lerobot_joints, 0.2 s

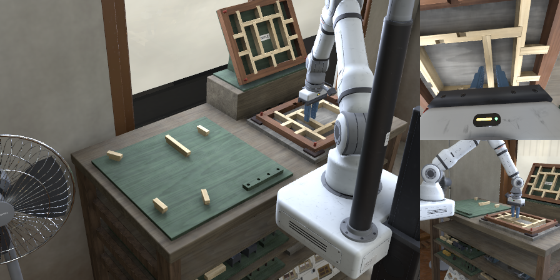R joints 38 43 104 2 31 -40, 528 -331 55, 0 -1 -100, 0 100 -1, 26. Torso joints 588. Camera -490 996 996, 65 -53 -54, -63 -78 1
{"j1.pos": 37.9, "j2.pos": 43.0, "j3.pos": 103.9, "j4.pos": 2.0, "j5.pos": 31.0, "j6.pos": -39.9, "grip.pos": 24, "t1.pos": 588.2}

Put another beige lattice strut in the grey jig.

{"j1.pos": 35.6, "j2.pos": 39.5, "j3.pos": 104.5, "j4.pos": 1.9, "j5.pos": 33.8, "j6.pos": -37.6, "grip.pos": 24, "t1.pos": 588.2}
